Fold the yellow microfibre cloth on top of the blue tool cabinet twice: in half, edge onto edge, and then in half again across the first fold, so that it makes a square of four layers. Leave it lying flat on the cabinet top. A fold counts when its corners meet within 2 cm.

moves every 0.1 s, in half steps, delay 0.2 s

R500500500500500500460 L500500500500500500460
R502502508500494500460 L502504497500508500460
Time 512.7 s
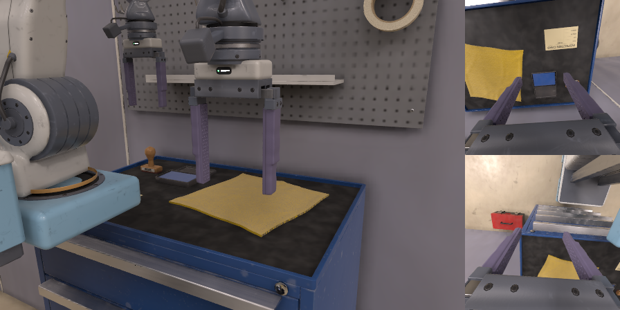C515 R498538353500600500412500548080e439436373 L448525458500600500412500548080e382442431

R505508519500486500470 L507512493500518500467
R511516540500472500500 L514524488500538500500
R516524559500456500500 L523536481500556500500
R521534581500442500500 L531548477500576500500
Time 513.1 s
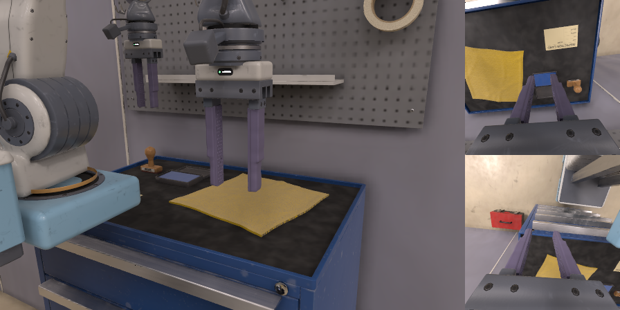C515 R499539356500600500410500543029e439436373 L449526457500600500416500555029e383443431

R523540593500432500500 L534558471500590500500
R526546603500426500500 L538568469500600500500
R527550605503422499500 L539572467500604500500
R527554605503420499500 L539578467500604500500
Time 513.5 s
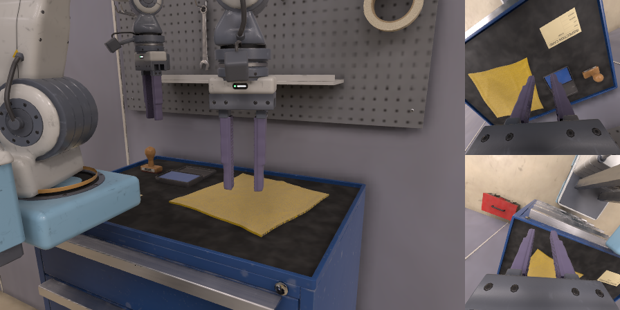C515 R502545369500600499401500511029e444436374 L454534453500600500448500585029e389445432

R527558605503420499500 L539582467500604500500
R527560605500420500500 L539588467500606500500
R526564603500420500500 L538592469500606500500
R523566596500422500500 L535594470500602500500
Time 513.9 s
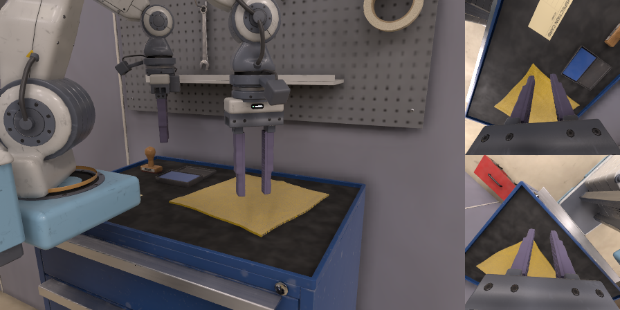C515 R507553385500600499405500468029e455438378 L460547448499600500502500600029e397450431

R522566586503428499500 L532594475498594499500
R517558571503440499500 L525584478498578499500
R513548555503454499500 L519570484499560497500
R509532536501470498500 L512548488501540498500
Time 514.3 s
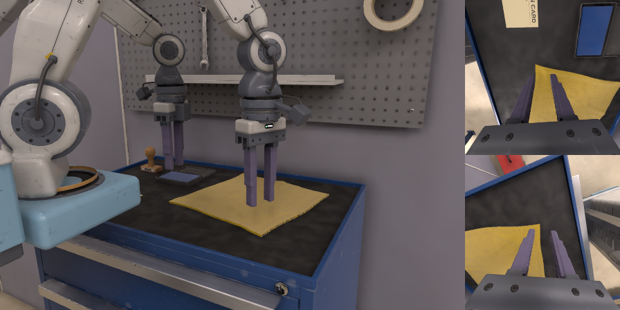C515 R510563399500600499425499434029e466443385 L465562444499600500551500586029e406457431

hold
R502508508
hold
hold
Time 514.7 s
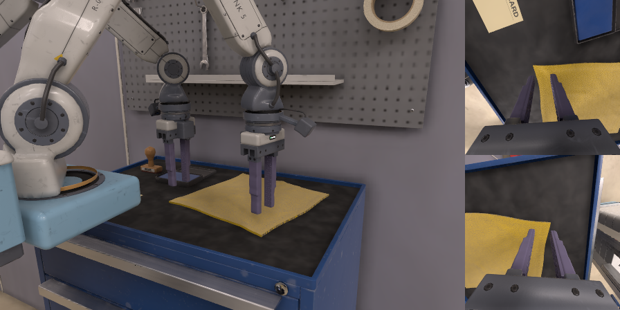C515 R511567404500600500434500425029e470445388 L467567443500600500565500576029e409460431

hold
R500504500 L500504500
R499518502 L500518500
R497536501 L499536502
R496550502 L499550502
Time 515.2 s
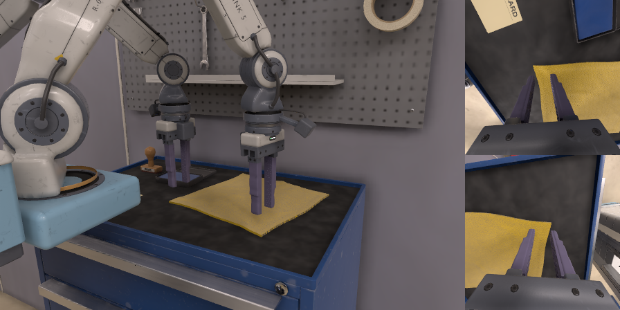C515 R511568404500600500434500425029e470446389 L467568442500600500565500576029e410460431

R497554501 L499554502
R497546501 L499546502
R499536502 L500536500
L498522499
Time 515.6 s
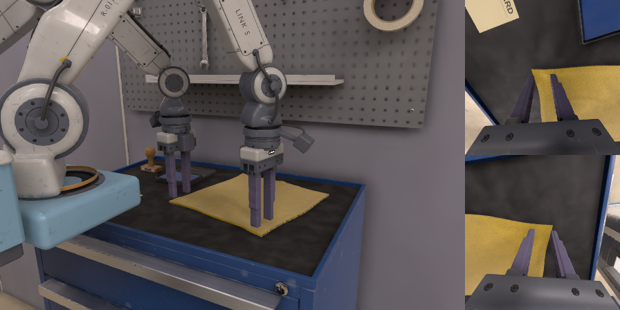C515 R511576404500600500434500425029e476449391 L467576443500600500565500576029e413464432

R500512500
L498506499
hold
hold
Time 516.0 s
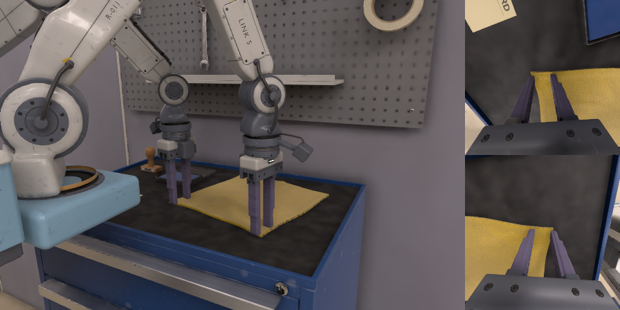C515 R511578404501600500434500425029e477450392 L467578443500600501565499576029e414465432

R502506504499498502490 L501506503499500502490
R504506505499498502490 L504506505499500502490
R506506509499500502490 L505506508499500502490
R506506509500500500490 L506506509500500500490
R506506509500500500494 L506506509500500500495
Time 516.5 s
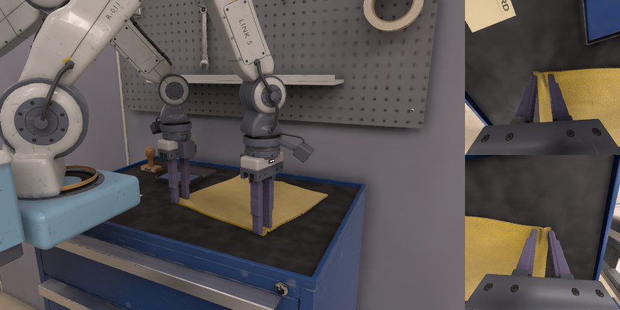C515 R512578405500600500435500424013e478451392 L467578443500600500565500576011e414465432

R506506509500500500495 L505506510500500500495
R506506509 L505506510
hold
R504506505 L503506507
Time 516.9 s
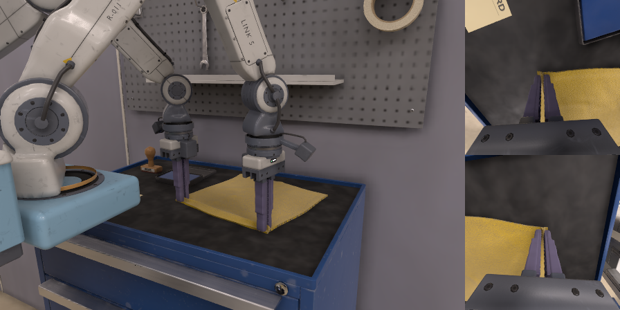C515 R512578406500600500435500424005e478451392 L468578444500600500566499576005e414466433

L502506504500500500490
R502506504500500500490 L501506503
hold
R502506501
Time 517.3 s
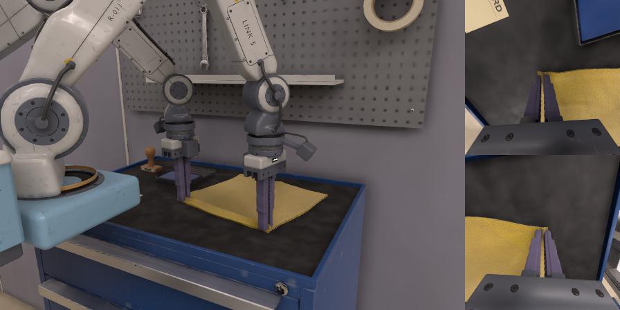C515 R513578406500600500434500424004e478451393 L469578445500600500566500575004e415466433

hold
R500502500 L501502503
R502486504 L504488505
R506466509501500498500 L508466510501500498500
R520434521504500493500 L520434524502500492500
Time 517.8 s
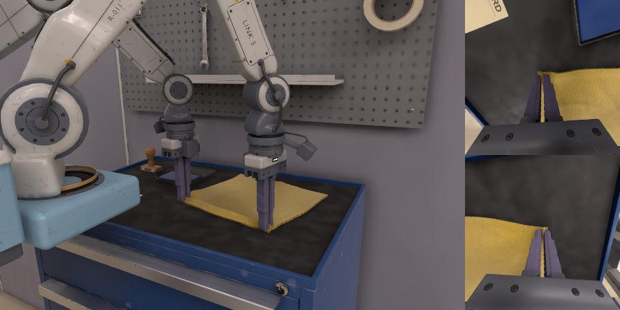C515 R513578406500600500434500425004e478451393 L469578445500600500566500575004e415466433

R531408533507502485500 L534408537504502482500
R547400550512504477500 L550400556508504472500
R559404564516504470500 L563404569511504462500
R566426573519506465500 L575424581517504457500
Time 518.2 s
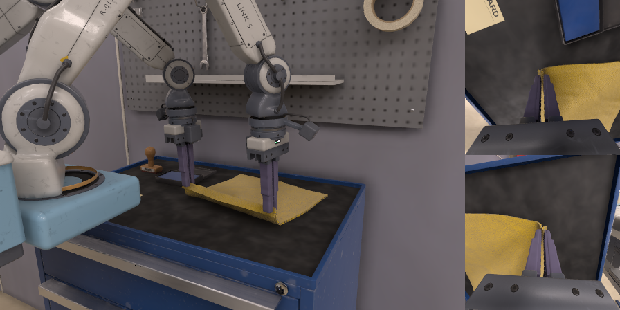C515 R517566411507600503434506425004e470446391 L473566450508600502566493575004e410461434

R573450580523506462500 L579450586519506453500
R577488582526506462500 L585488591522506452500
R580520584525506463500 L586520593523506455500
R574552578523504470500 L580552588521504461500
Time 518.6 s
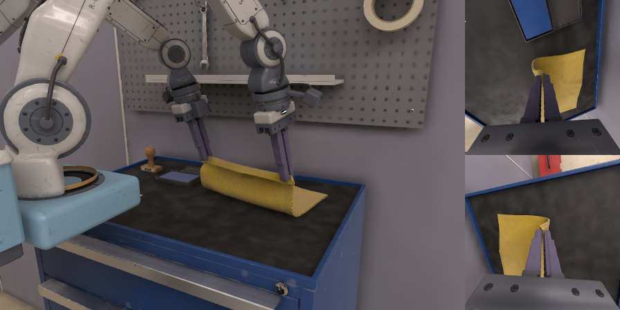C515 R528557422525596513435527429004e466444391 L485557463531595510564471571004e406458437

R565572570519504476500 L571572576518504471500
R548574552512502484500 L553576558514502481500
R532564536508502491500 L537566539
R518542520 L519544523
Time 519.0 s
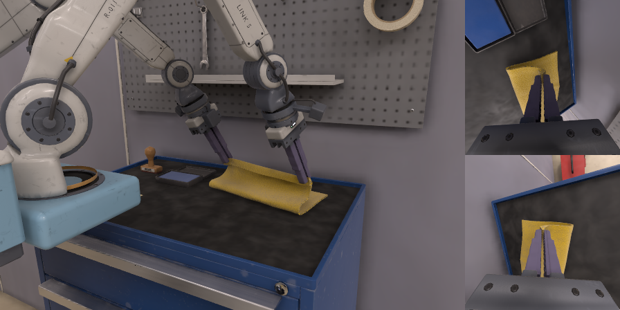C515 R539566434539590522438543434004e475451398 L497566475547586518559454566004e412467442

L507522511502500497500
L502510504
hold
hold
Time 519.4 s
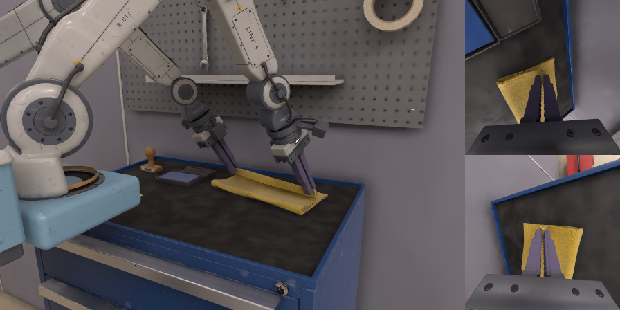C515 R541571436540589523439545435004e479454401 L499571478549585520558451565004e415471444

hold
R503500502500500500532 L502500504500500500536
R506500506 L506500506
R512496512 L512496512
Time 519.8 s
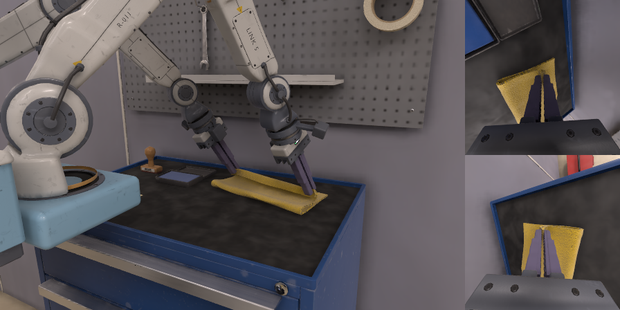C515 R541571436540589523439545435006e479455401 L500571478549585520558451565004e415471444

R512490514503502499500 L513490513
R501482517507508500500 L504474505
R481476519512516503500 L488460493501500498500
R453470530522532506500 L463442475500500500500
